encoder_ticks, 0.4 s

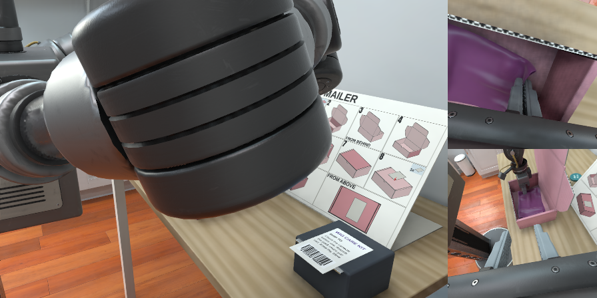R joints 139 70 -122 124 -37 45 -98, 407 -245 252, 0 79 -62, 100 0 0, 40. L joints 121 6 -130 121 -45 10 -157, 427 98 24, 0 0 -100, -9 100 0, 3. Torso joints 605. Base. Camera 112 -765 425, 42 84 -34, 89 -45 0
3633,2847,655,3463,1623,2555,931,40,3419,2116,569,3420,1537,2162,258,3,605,0,0,2048

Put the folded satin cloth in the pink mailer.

3633,2847,655,3463,1623,2555,931,40,3421,2117,569,3422,1537,2163,258,11,605,0,0,2048
